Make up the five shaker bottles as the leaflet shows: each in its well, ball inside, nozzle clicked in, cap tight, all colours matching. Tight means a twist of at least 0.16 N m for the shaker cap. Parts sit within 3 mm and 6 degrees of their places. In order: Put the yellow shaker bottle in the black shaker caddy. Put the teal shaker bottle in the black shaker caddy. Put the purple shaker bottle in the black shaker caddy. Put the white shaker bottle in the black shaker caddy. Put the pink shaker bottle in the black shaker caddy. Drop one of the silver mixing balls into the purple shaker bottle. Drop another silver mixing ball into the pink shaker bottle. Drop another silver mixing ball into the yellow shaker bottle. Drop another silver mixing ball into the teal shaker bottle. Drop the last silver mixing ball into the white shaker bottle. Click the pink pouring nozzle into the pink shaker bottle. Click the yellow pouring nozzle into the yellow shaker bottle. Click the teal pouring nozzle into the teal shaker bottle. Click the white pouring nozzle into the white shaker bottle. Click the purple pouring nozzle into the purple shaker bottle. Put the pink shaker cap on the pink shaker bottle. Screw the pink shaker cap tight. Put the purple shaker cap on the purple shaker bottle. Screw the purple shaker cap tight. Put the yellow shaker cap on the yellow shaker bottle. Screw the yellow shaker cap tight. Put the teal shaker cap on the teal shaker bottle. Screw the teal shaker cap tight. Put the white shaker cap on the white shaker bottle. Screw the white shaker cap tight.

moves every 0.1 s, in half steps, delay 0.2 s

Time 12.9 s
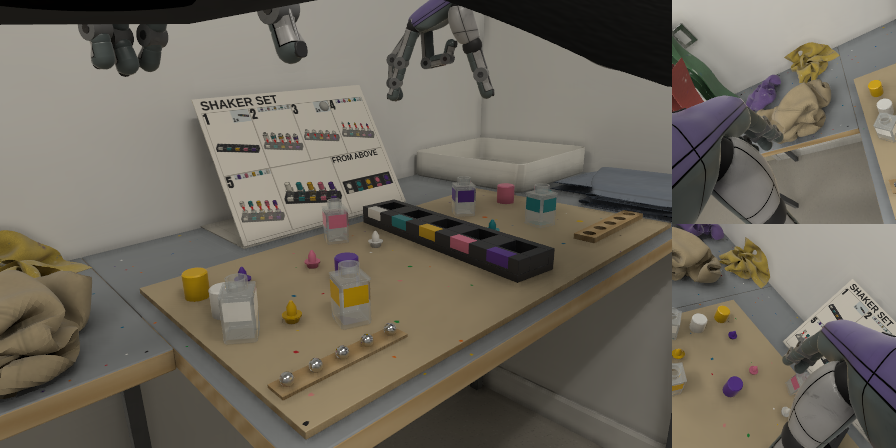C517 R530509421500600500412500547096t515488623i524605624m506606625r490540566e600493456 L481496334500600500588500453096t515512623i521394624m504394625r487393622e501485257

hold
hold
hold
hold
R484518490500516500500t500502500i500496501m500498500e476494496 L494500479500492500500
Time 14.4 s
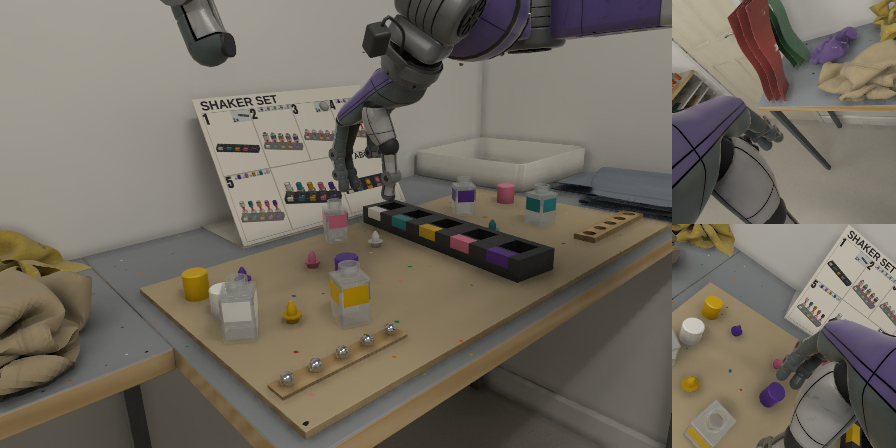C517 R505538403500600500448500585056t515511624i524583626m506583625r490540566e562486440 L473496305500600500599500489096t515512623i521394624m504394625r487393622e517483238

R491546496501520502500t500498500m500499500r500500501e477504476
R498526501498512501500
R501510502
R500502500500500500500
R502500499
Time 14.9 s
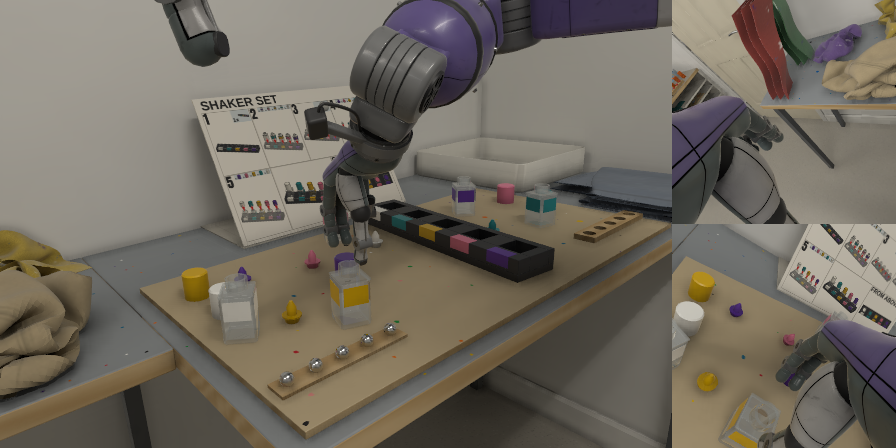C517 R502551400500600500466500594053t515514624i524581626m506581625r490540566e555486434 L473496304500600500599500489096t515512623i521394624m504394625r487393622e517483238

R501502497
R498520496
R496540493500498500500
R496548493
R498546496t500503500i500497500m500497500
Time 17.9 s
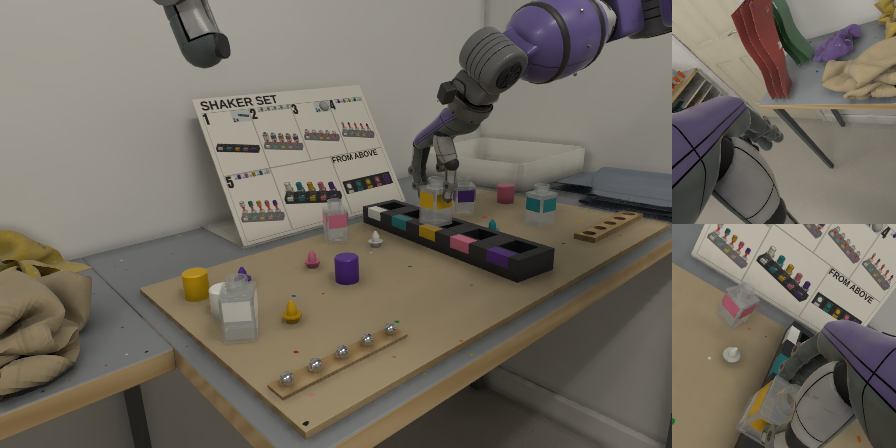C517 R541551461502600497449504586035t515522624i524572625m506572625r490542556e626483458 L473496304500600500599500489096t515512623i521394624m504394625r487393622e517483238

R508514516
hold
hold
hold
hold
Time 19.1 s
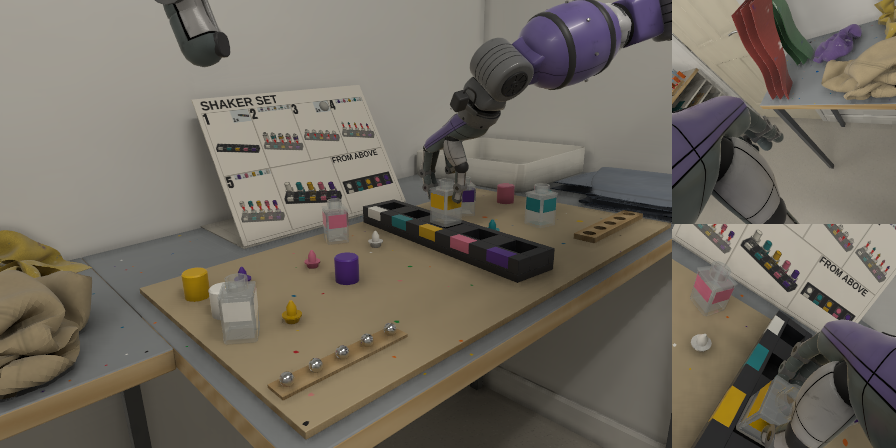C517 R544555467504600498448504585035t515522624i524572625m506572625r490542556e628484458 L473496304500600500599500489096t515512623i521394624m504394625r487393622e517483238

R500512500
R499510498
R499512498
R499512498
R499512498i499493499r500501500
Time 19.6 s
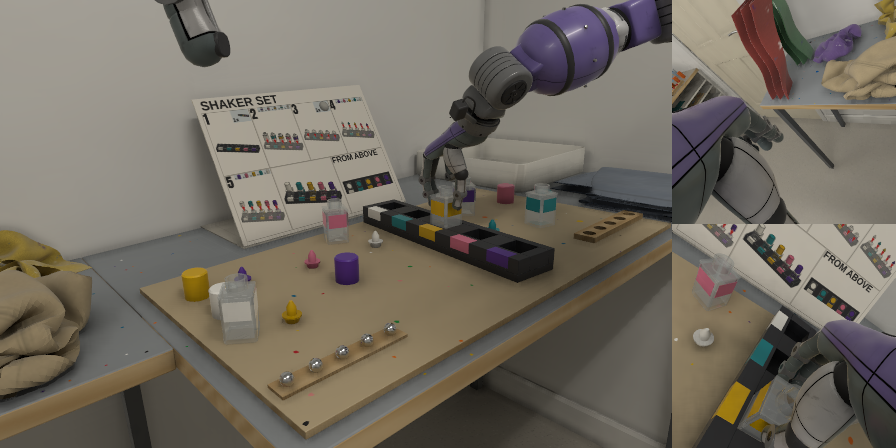C517 R544557467504600498448504585035t515522624i524572625m506572625r490542556e627485458 L473496304500600500599500489096t515512623i521394624m504394625r487393622e517483238

R499508498t501508499i500496500m500496499
R499506498t500499500i500500499m500500501r500499500
Ri500501500m500501500r500499500
Rt500499500i500502500m500502500
Rt500498500i500502500m500502499
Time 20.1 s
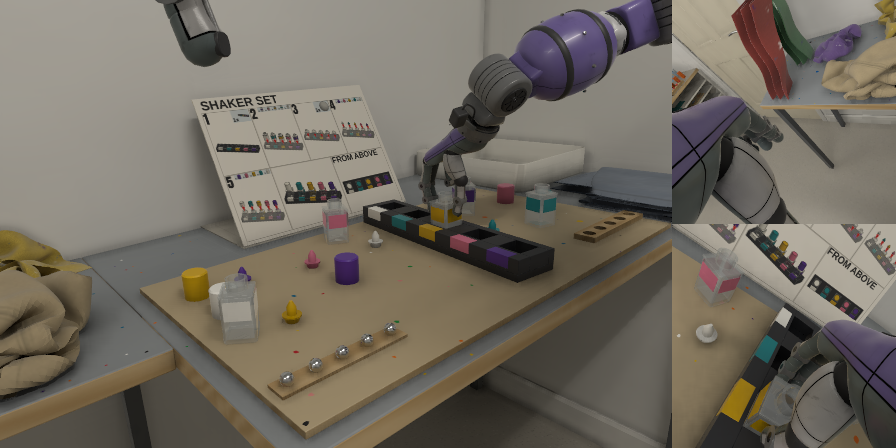C517 R544560467504600498448504585039t515520624i524573625m507573626r490542556e626485458 L473496304500600500599500489096t515512623i521394624m504394625r487393622e517483238

Rt500497500i500503500m500503500
Rt500492500i500508500m500508500r500499504
Rr500499505
Rr500498506
Rr500499506
R503486501
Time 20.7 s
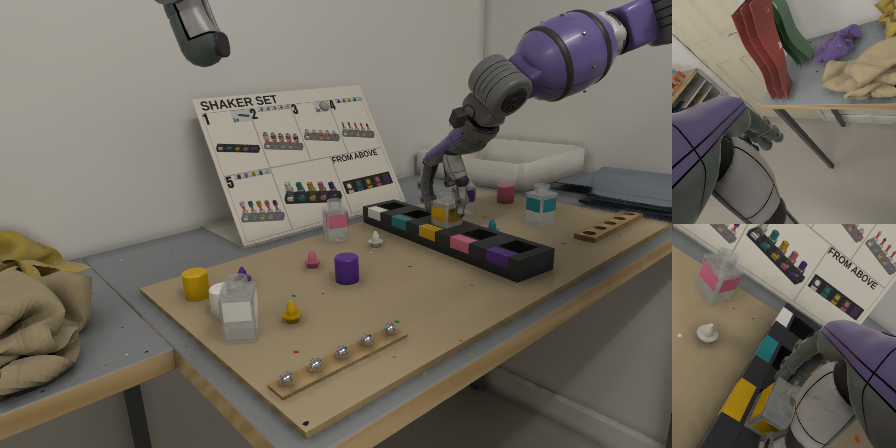C517 R544560466504600498448504585054t515512624i524581625m507581625r490541560e626485458 L473496304500600500599500489096t515512623i521394624m504394625r487393622e517483238

R506464499
R522444505r500500501
R541434515501502502500
R564450526501504502500
R582476531501504502500t500501500i500499500m500499500
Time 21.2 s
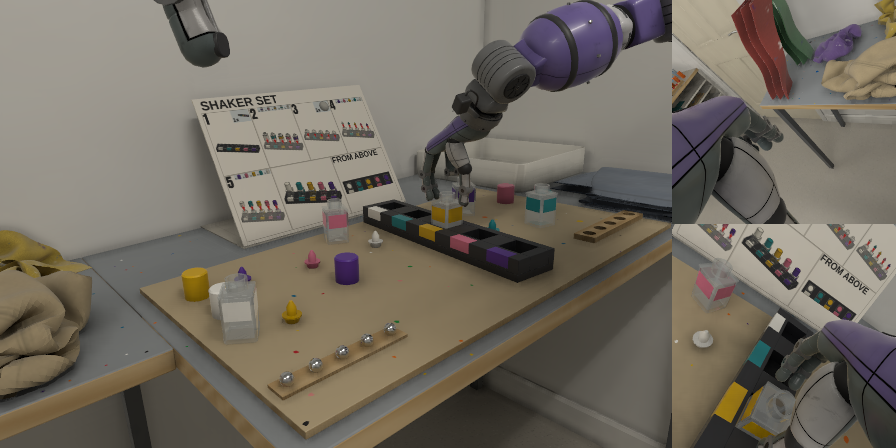C517 R547552467504600498448504585056t515511624i524582625m507582625r490540565e634484456 L473496304500600500599500489096t515512623i521394624m504394625r487393622e517483238

R593494534501504502500
R597502537501504502500e593518449
R596502535501504502500e588520443
R596502531501504502500e582522439
R590504529503504501500e571516440
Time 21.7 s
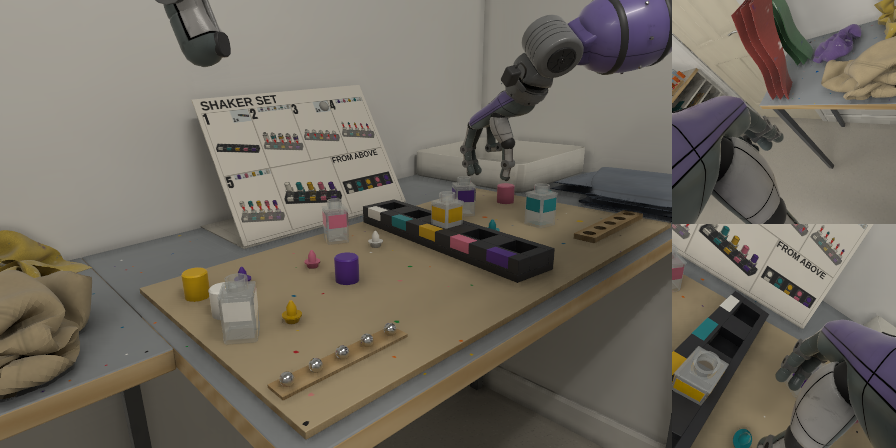C517 R569547476501600499451502587054t515512624i524581625m507581625r490540565e658488445 L473496304500600500599500489096t515512623i521394624m504394625r487393622e517483238

R586514529503504501500
R567520527501504502500
R547524519
R526520512
hold
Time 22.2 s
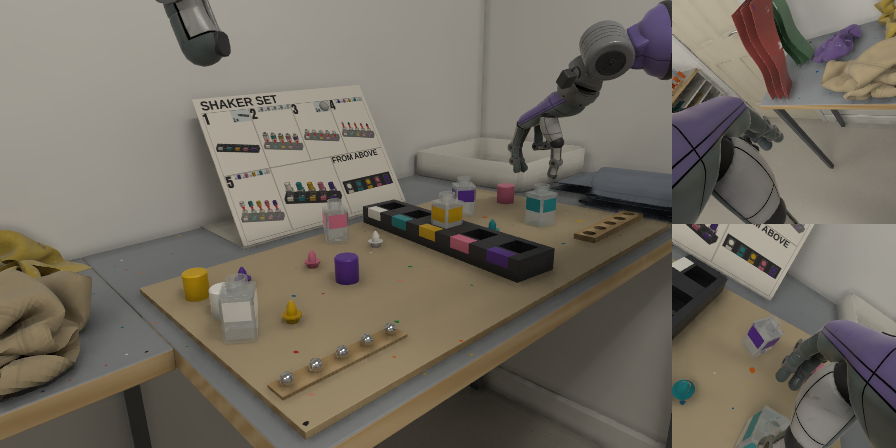C517 R590550483500600500454500589054t515512624i524581625m507581625r490540565e672490433 L473496304500600500599500489096t515512623i521394624m504394625r487393622e517483238

hold
hold
R498522501
R498542501e493508508
R499552503500502500500e492510511
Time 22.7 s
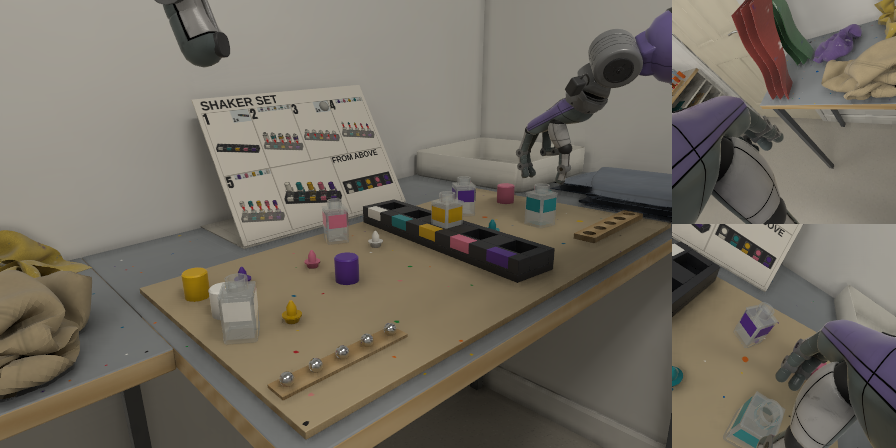C517 R592552484500600500454500589054t515512624i524581625m507581625r490540565e672490432 L473496304500600500599500489096t515512623i521394624m504394625r487393622e517483238

R499544503t500503500i500497500m500497500e490506512
R498530501t500508500i500492500m500491500e494502510
R500516500t500512500i500488500m500488500e498502505
Rt500511500i500489500m500493500e501500502
Rt500504500i500495500m500494500
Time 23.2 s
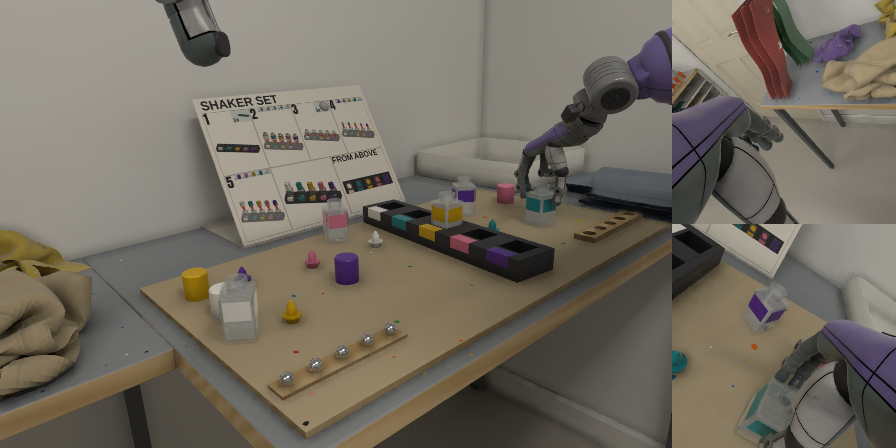C517 R592562484500600500455500589044t515517624i524576625m507575626r490540565e670491434 L473496304500600500599500489096t515512623i521394624m504394625r487393622e516484238

Ri499499499m500497499
Rt501510498i499496499m499495498r500501498
R499498498t502517496i499493498m499493497r500500497
R487480497t502518496i499492498m500492497r500500497
R472462498t501518496i499490498m500490497r500500497
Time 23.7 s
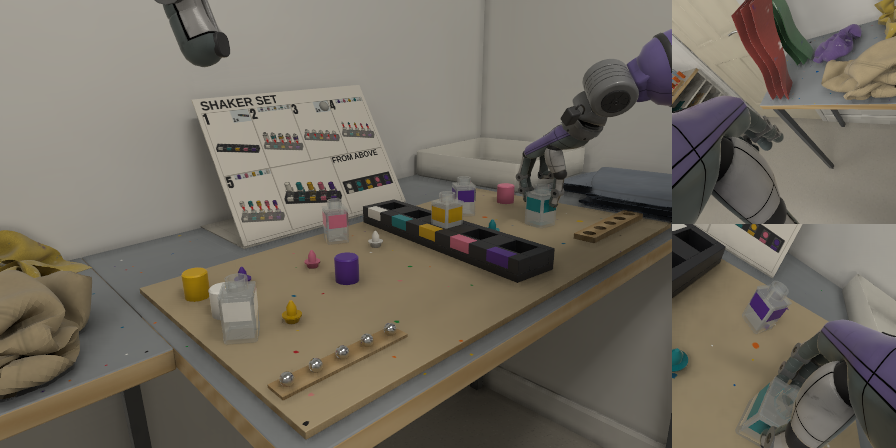C517 R592563484500600500455500589036t515520625i524571625m506571625r490540564e670491434 L473496304500600500599500489096t515512623i521394624m504394625r487393622e516484238

R444454499500498500500r500500497
R420456502e451496545
R409462501499498498500r500501497e435496554
R406462500500496500500
R409468496
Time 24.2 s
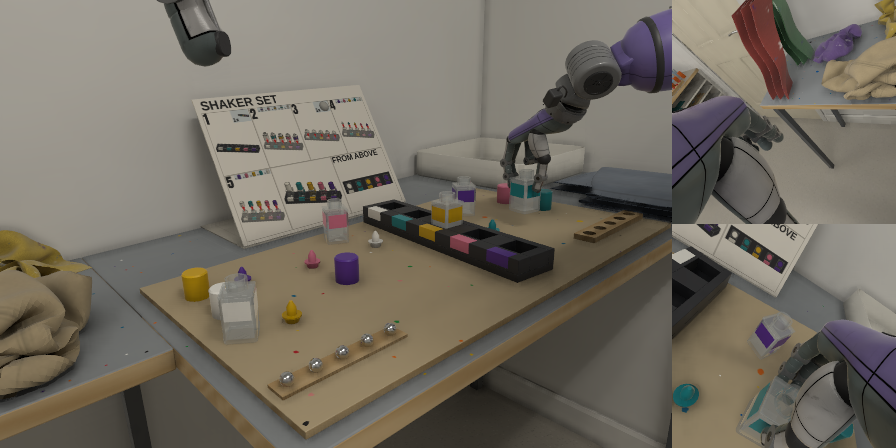C517 R579553484500600500454500589035t515521625i524571625m506571625r490540560e661490443 L473495304500600500599500489096t515512623i521394624m504394625r487393622e517483238

R411466495500496500500r500501498
R406468495
R403468497500496500500
R400472496r500501499
R404480496503496501500
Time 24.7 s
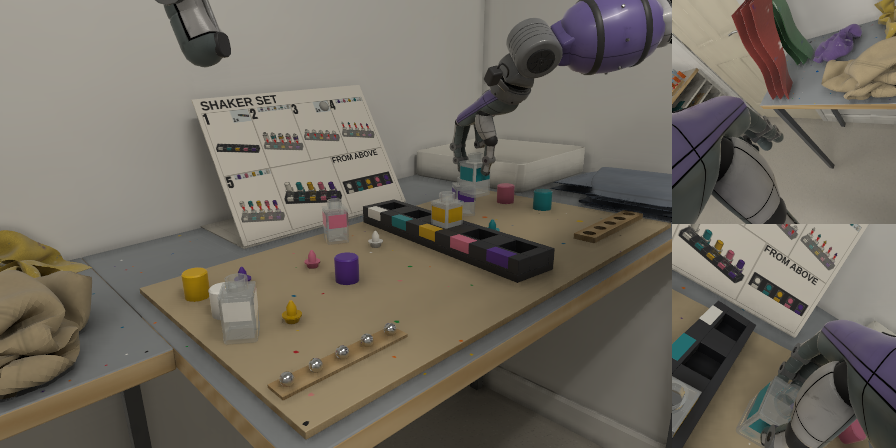C517 R558545483500600500451500587035t515521625i524571625m506571625r490542557e645486453 L473496304500600499599500489096t515512623i521394624m504394625r487393622e517483238

R420512495
R437544495501496502500e432494511
R463558498500498500500e452500506
R486546503
R501528502
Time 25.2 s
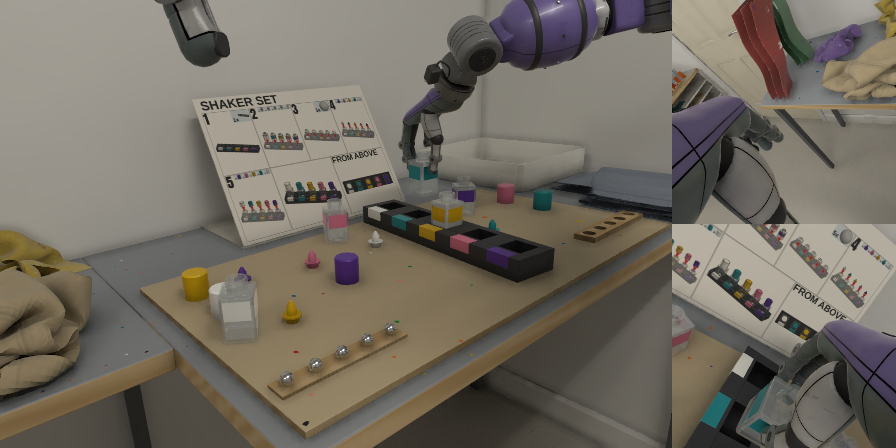C517 R535547482500600500448500586035t515521625i524571625m506571625r490543556e621482459 L473496304500600499599500489096t515512623i521394624m504394625r487393622e517483238

R503508501
hold
hold
hold
R502502504498498501500
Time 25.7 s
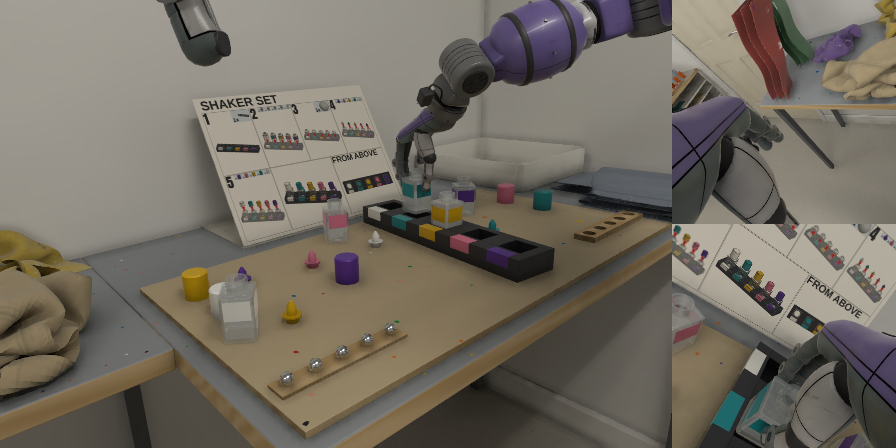C517 R534552483500600500449500586035t515521625i524571625m506571625r490543556e620482459 L473496304500600500599500489096t515512623i521394624m504394625r487393622e517483238

R504504507498496501500
R503506505
R503510501
R500512500
R500512500
R500512500
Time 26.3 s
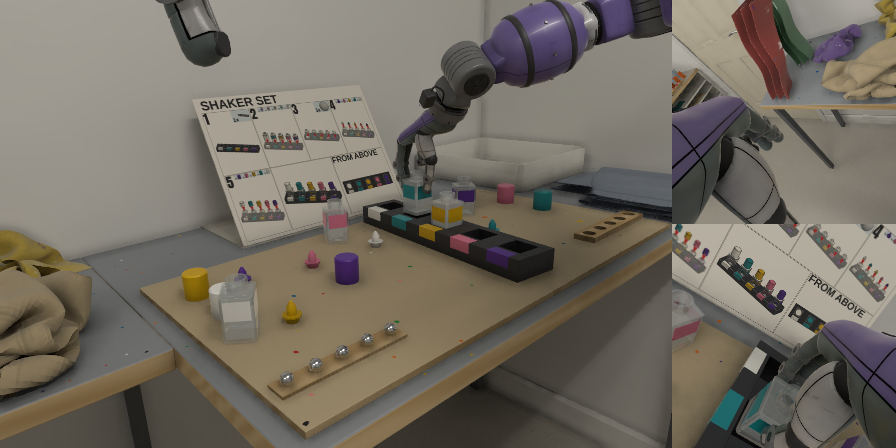C517 R535554483500600500447500585035t515521625i524571625m506571625r490543556e620483459 L473496304500600500599500489096t515512623i521394624m504394625r487393622e517483238

R502512499
R502512499
R500512500t500518496
R500512500
R502512499
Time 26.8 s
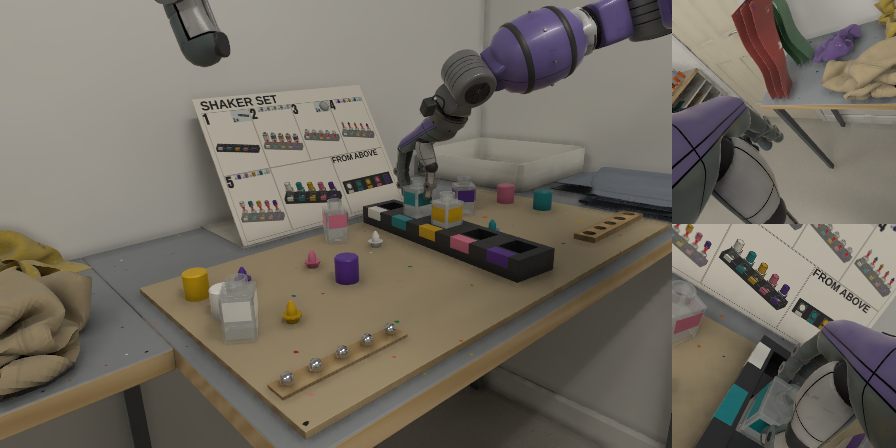C517 R535557483500600500447500585035t515521625i524571625m506571625r490543556e620484459 L473496304500600500599500489096t515512623i521394624m504394625r487393622e517483238

R502512499t500511498i500494499m500494499
R500508500t500502500i500499500m500499500
R498506501t500499500i500501500m500501500
Rt500499500i500502500m500501500
Rt500498500i500502500m500502500
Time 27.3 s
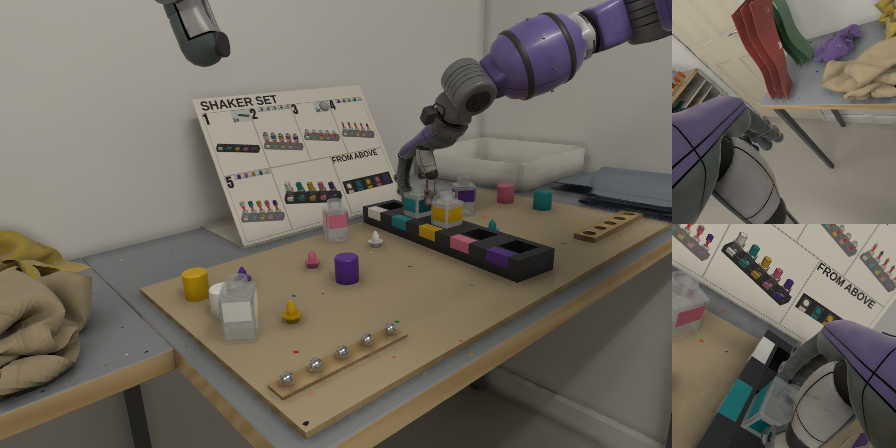C517 R535560483500600500447500585037t514520625i524571626m507571626r490543556e619485459 L473496304500600500599500489096t515512623i521394624m504394625r487393622e517483238

Rt500498500i500503500m500503500
Rt501493500i500507500m500508500r500499503
Ri500508500m500508500r500498506
Rr500497507
Rr500499506
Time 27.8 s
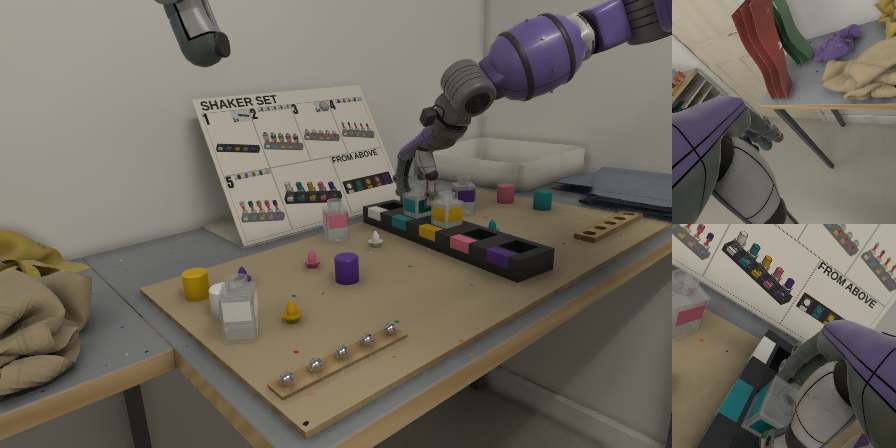C517 R535560483500600500447500585048t515515625i524577626m507578626r490542557e619485459 L473496304500600500599500489096t515512623i521394624m504394625r487393622e517483238

R503490501r500500504
R504466504
R513450513500506500500
R530450525500520500500r500500501
R546464539500532500500
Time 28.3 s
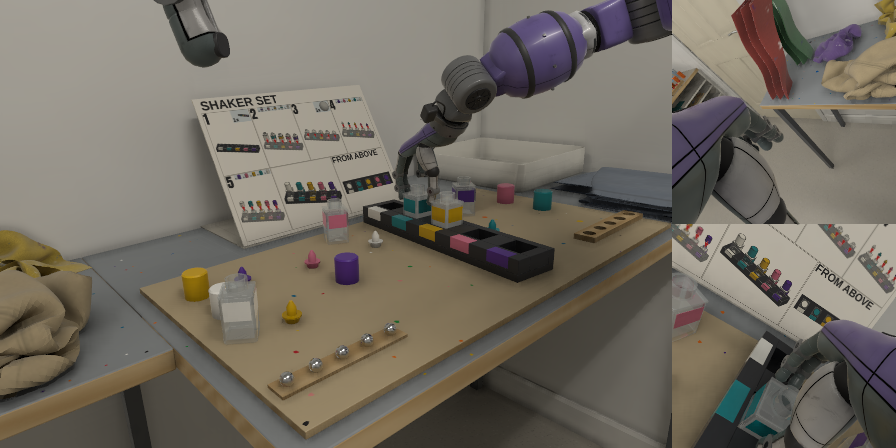C517 R535557484500600500447500585055t515511625i524581626m507582626r490540565e620484459 L473496304500600500599500489096t515512623i521394624m504394625r487393622e517483238

R558480549500538500500
R562490556500540500500t500501500
R563496556502540499500
R563498554501540497500
R560502553499538498500
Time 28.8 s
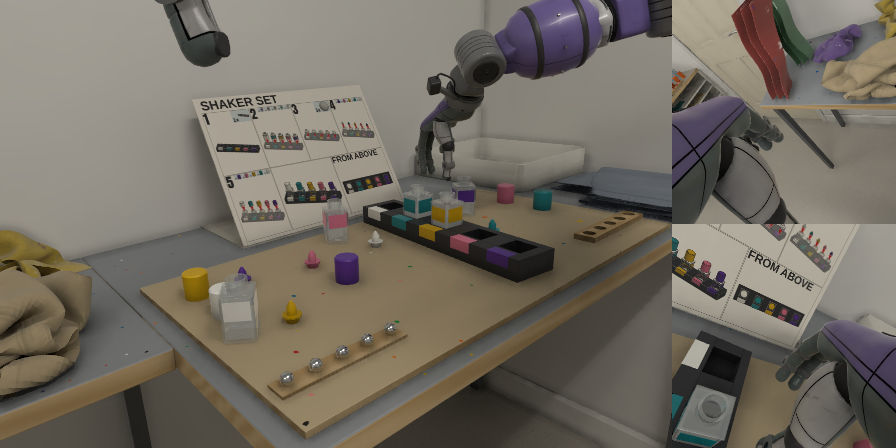C517 R547549494499600500471500596055t515511625i524581626m507582626r490540566e628483458 L473496304500600500599500489096t515512623i521394624m504394625r487393622e517483238

R553508548500532500500
R540516536502518499500
R527518522
R512512510
R504504503500500500500
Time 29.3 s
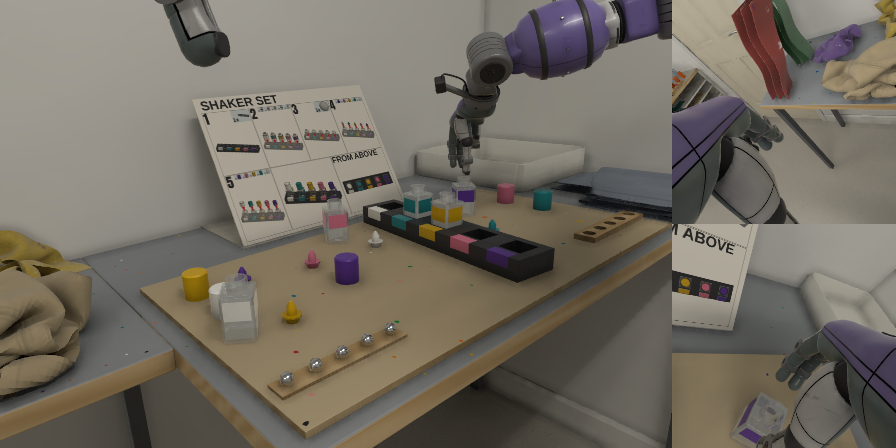C517 R561550506500600500500500600055t515512625i524581626m507582626r490540566e631484457 L473496304500600500599500489096t515512623i521394624m504394625r487393622e517483238

hold
hold
R497522499
R496542500e482500504
R496552500e482500504
R496544500t500503500i500497500m500497500
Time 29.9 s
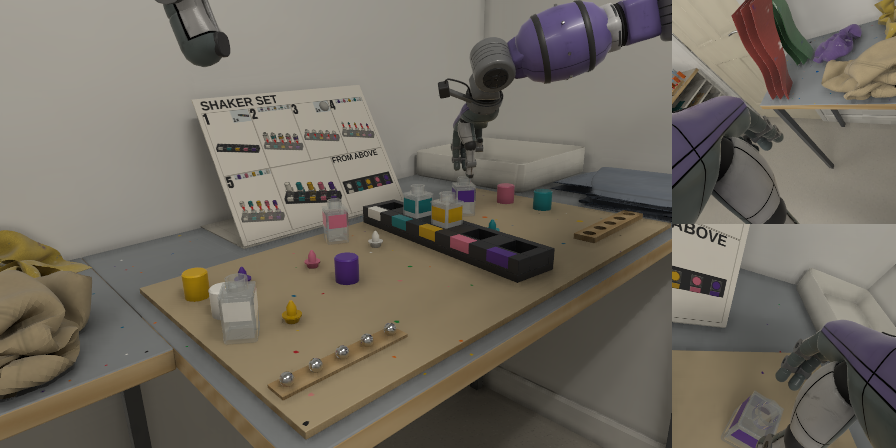C517 R562555508500600500500500600055t515512625i524581626m507582626r490540566e630485457 L473496304500600500599500489096t515512623i521394624m504394625r487393622e517483238

R498534496t500508500i500492500m500491500
R501516497t500512500i500488500m500487500
Rt500511500i500489500m500492500
Rt500504500i500494500m500494500
Rt500503499i499498499m500497499
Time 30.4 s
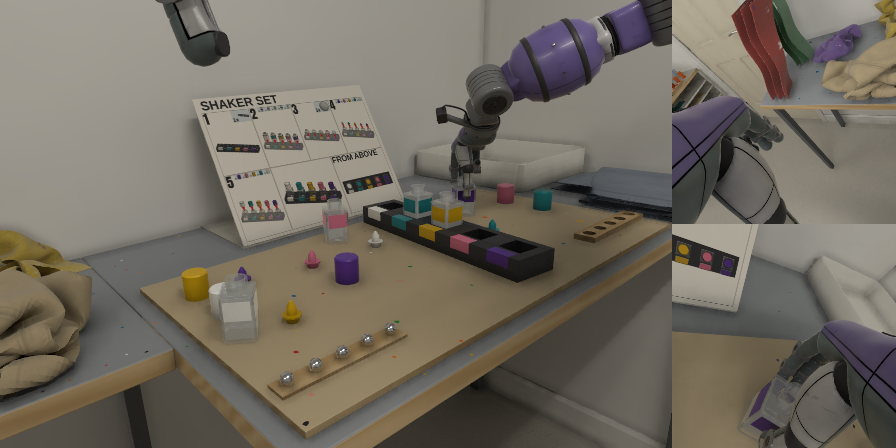C517 R562563507500600500500500600037t515520625i524573626m507572626r490540566e628485458 L473496304500600500599500489096t515512623i521394624m504394625r487393622e517483238

Rt500510497i499495498m499494497r500500498
R500498500t501518496i499493498m499492497r500500497
R500474496t501518496i499492498
R501448488500502500500t501518496i499491498m500491497r500500497
R502438463500516500500r500500497
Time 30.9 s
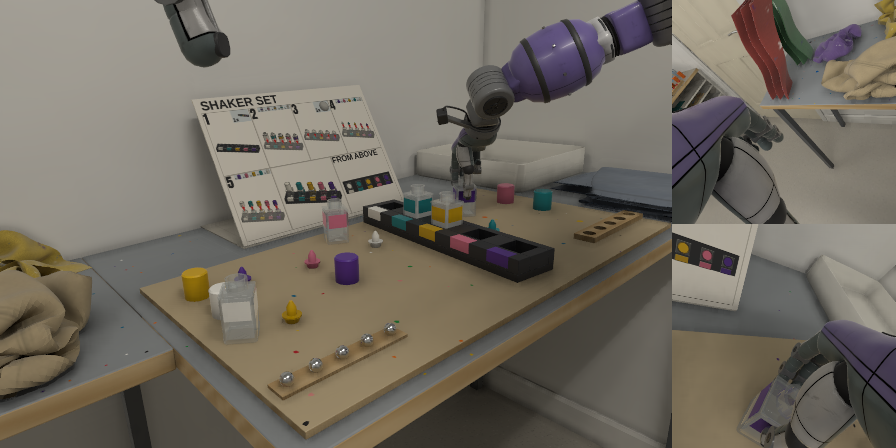C517 R562563507500600500500500600035t515521624i524571625m506571625r490541564e628485458 L473496304500600500599500489096t515512623i521394624m504394625r487393622e517483238

R503446438500530500500
R503464416500540500500r500500497
R506482408500542500500
R506496405499540498500
R506500403499540498500t502518496r500501498
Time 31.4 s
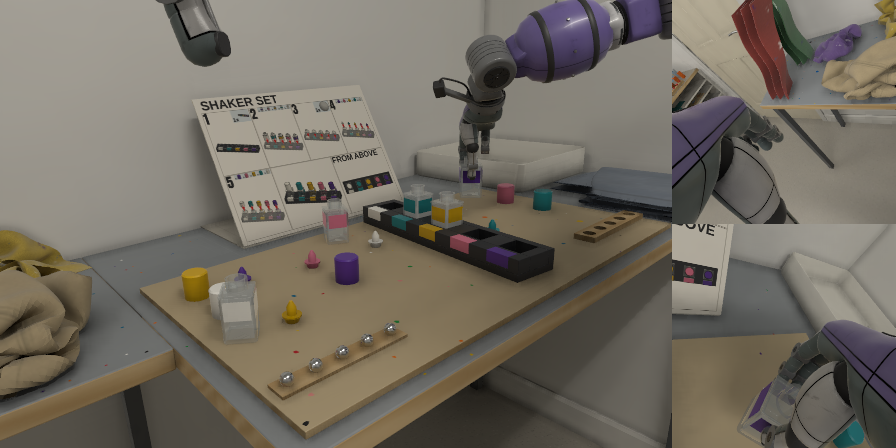C517 R563550493500600501522500598035t515521624i524571625m506571625r490541559e630484457 L473496304500600500599500489096t515512623i521394624m504394625r487393622e517483238

R503500403497540499500e459490507
R502500401497540499500
R501498399499542498500r500501499
R503498398499542498500
R503496398499540498500
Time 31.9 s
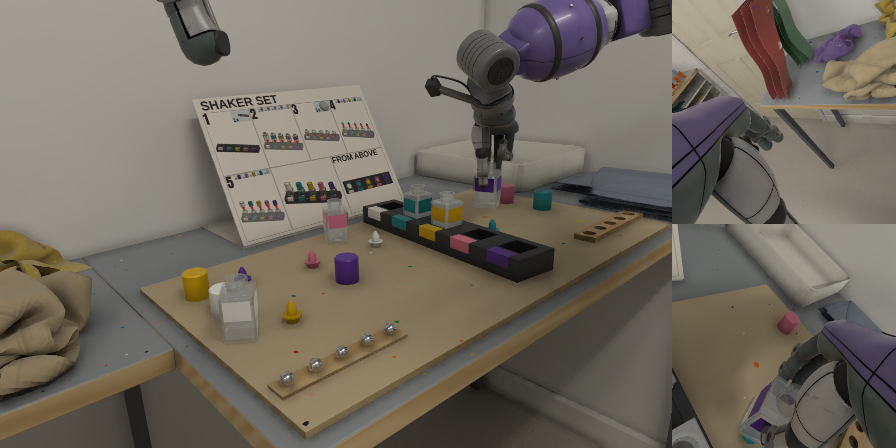C517 R564549469499600500554500584035t515521624i524571625m506571625r490542557e620482459 L473496304500600500599500489096t515512623i521394624m504394625r487393622e517483238

R505498397497540499500e439494499
R504504400497540499500e431478496
R505510406497538499500e432476494
R505518428499526498500e445492494
R501522453
